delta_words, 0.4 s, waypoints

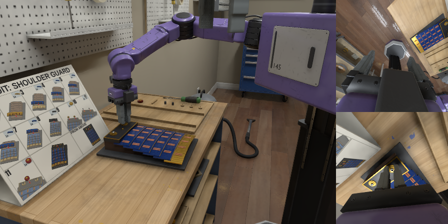R -158 383 911, 0 100 0, 74 0 68, 15. L 95 28 522, 0 100 0, -36 0 93, 94. Base. Camera 462, 0 36 93, 100 -1 0

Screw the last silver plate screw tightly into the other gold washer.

R right 0 close 6 L right 0 B500500500
